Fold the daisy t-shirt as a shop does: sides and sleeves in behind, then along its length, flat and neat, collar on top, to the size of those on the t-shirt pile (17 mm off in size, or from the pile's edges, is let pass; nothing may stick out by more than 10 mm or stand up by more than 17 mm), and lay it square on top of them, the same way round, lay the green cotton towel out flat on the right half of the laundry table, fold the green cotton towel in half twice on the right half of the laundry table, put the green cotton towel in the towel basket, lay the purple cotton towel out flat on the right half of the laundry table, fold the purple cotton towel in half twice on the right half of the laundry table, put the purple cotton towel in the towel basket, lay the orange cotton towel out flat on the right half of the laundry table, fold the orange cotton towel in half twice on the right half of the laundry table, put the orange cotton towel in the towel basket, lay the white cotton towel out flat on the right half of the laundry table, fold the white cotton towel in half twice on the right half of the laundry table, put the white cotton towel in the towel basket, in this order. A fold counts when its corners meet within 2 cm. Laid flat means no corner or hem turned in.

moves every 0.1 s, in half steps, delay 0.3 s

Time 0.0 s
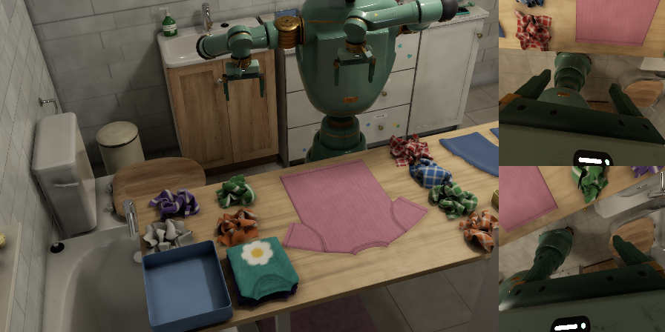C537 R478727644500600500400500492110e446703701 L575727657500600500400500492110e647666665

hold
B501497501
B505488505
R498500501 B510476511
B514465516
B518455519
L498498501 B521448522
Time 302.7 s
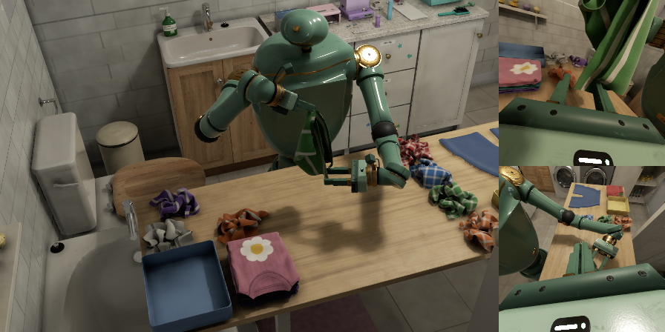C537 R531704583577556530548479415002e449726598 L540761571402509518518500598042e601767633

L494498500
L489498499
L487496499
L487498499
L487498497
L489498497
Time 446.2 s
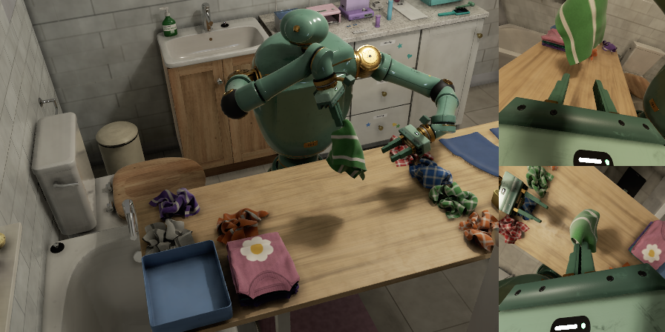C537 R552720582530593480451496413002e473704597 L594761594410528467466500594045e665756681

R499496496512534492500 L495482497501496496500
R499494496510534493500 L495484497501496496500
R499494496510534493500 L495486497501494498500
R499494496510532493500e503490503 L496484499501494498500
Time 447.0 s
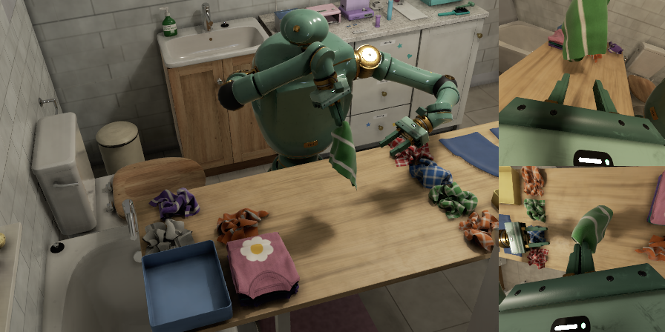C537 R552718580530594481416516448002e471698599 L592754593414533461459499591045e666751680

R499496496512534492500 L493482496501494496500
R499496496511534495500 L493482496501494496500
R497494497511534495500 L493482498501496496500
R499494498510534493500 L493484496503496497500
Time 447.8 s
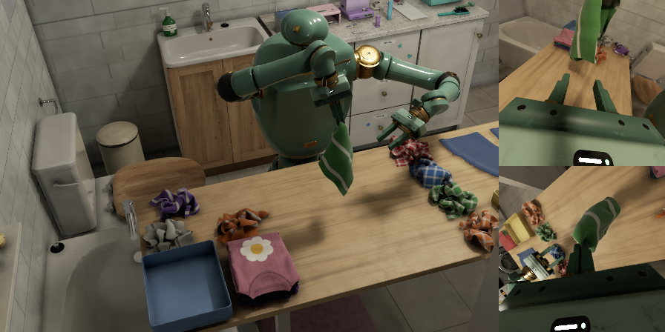C537 R552716578529594482404529499002e471692602 L590747591419539457453499588045e667746677

R500496500505518496500 L496490499501498498500
hold
hold
R499500502500500500500
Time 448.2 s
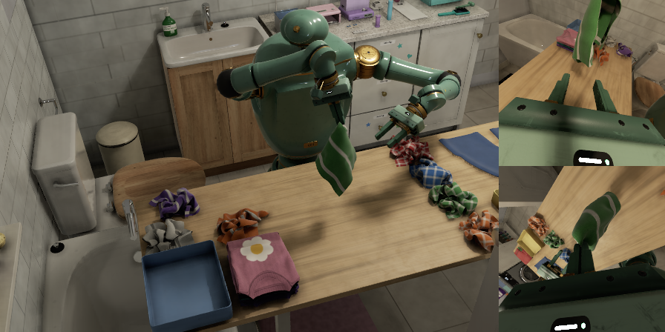C537 R552715577529594484408533523002e471689604 L588744590421541454450500586045e666744675

hold
hold
hold
hold
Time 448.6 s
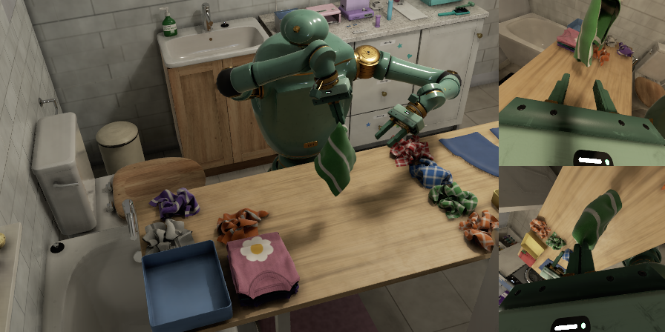C537 R552715577529594483410533527002e471689604 L588744590422542454449500586045e666743674

hold
hold
hold
hold
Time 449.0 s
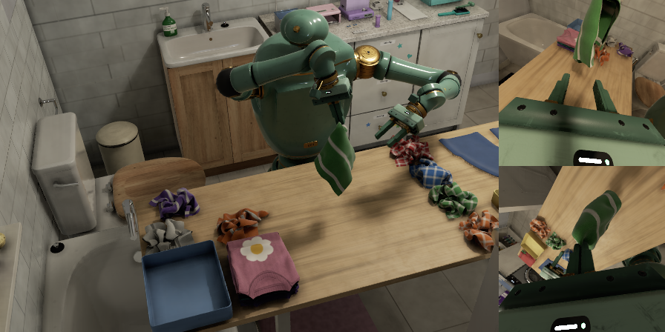C537 R552715577529594483410533527002e471689604 L588744590422542454449500586045e666743674

hold
hold
hold
hold
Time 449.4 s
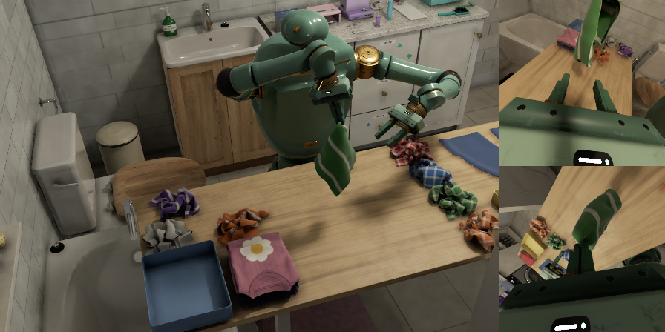C537 R552715577529594483410533527002e471689604 L588744590422542454449500586045e666743674

hold
hold
hold
hold
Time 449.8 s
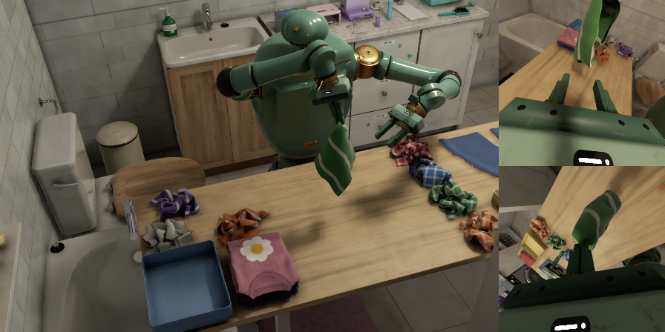C537 R552715577529594483410533527002e471689604 L588744590422542454449500586045e666743674

hold
L487502499500498500510e499494498
Re503506495 L476504494500496500500
L464508489498494501500
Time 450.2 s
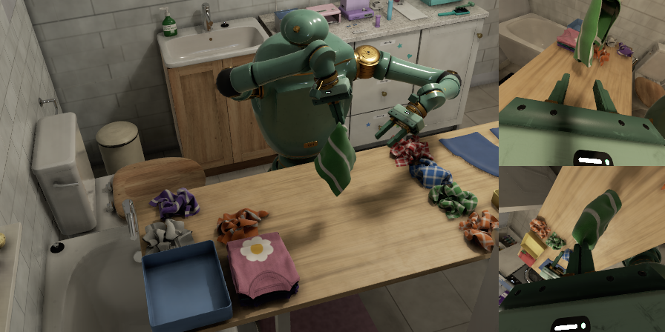C537 R552715577529594483410533527002e471689604 L588744590422542454449500586045e666743674

L457514487499492502500
L455516488501490502500
L453512486500490500500
L453512486498488501500
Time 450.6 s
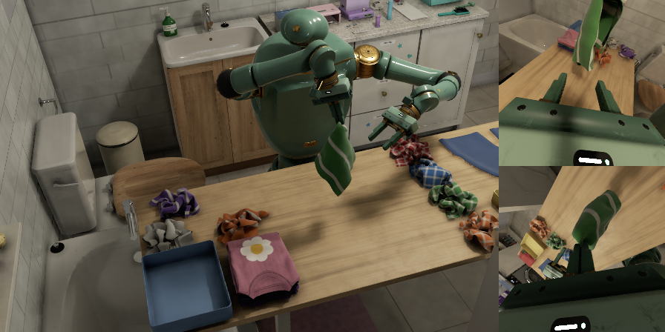C537 R552715577529594483410533527002e471690603 L582745588423542452447500585055e665743672

L454514486498488501500
L461512488
L468508490500496500500
L475508491
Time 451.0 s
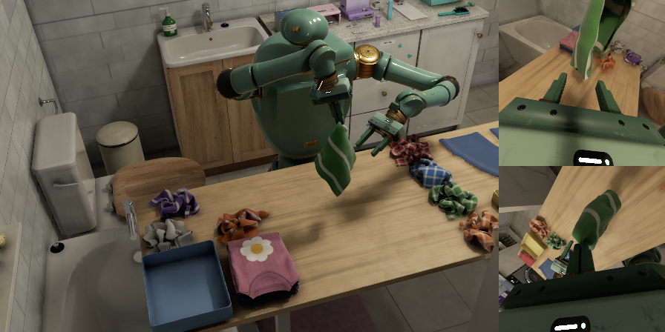C537 R552715577529594483410533527002e471690603 L572749585427541445440500580055e662744665

L476510488
L479512485
L485510483
L490506486
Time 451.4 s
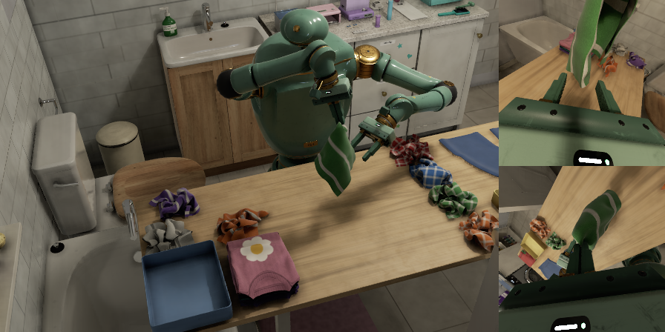C537 R552715577529594483410533527002e471690603 L565751582428541443438500578055e659746660

L495504491
L499502496
hold
hold
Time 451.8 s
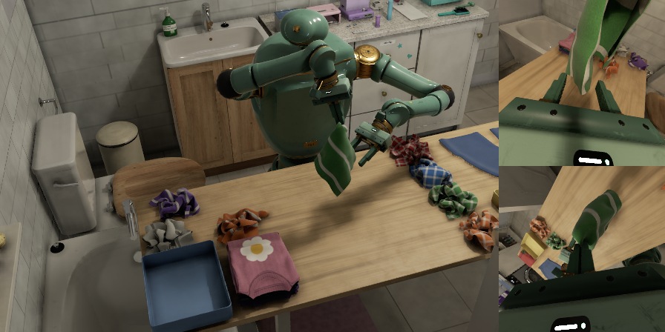C537 R552715577529594483410533527002e471690603 L562753579428541444438500578055e655748656

L500500500498498501495
L500500500498496501500
L499500498500492500495
L499502498500490500500
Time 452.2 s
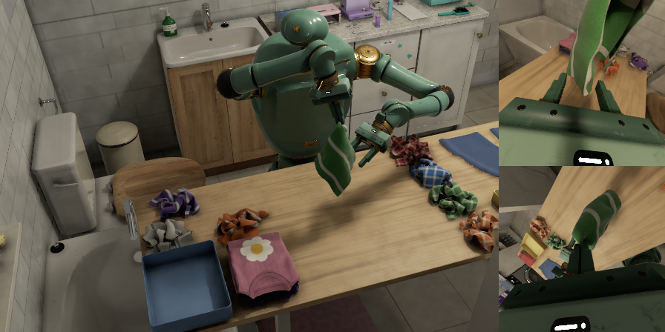C537 R552715577529594483410533527002e471690603 L562753578428541443438500578053e655748656

L498502499500492500495
L499502498500492500500
L499502498500492500495
L500500500500494500500
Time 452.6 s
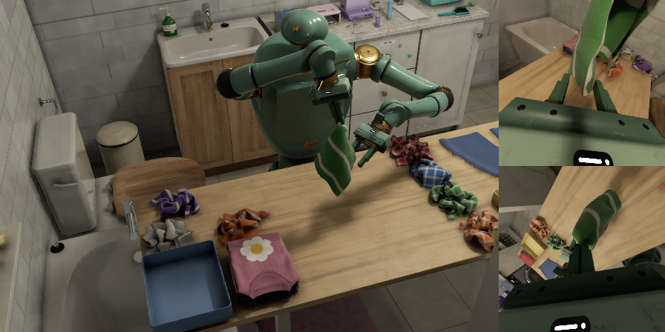C537 R552715577529594483410533527002e471690603 L562754578432540439433500575040e655749655

L500498500500498500495
hold
L499498502500500500495
hold
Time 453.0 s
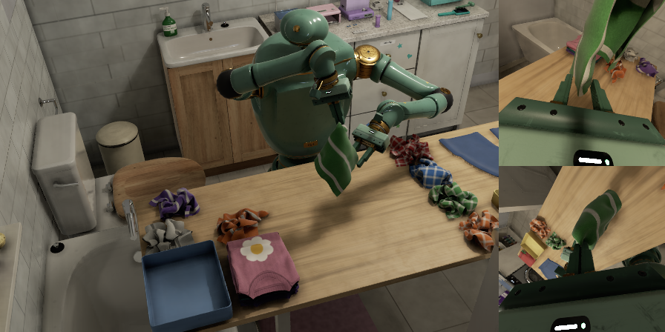C537 R552715577529594483410533527002e471690603 L562754577435540436430500571030e654750655

L499498502500500500495
hold
L500500500500500500495
hold
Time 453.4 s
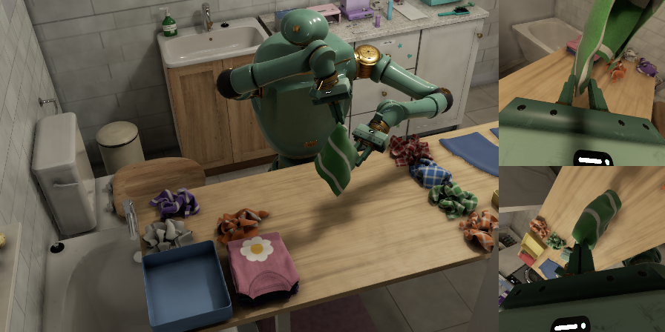C537 R552715577529594483410533527002e471690603 L562754577435541436430500571020e654750655

L500498500500500500495
hold
L499498502500500500497
hold
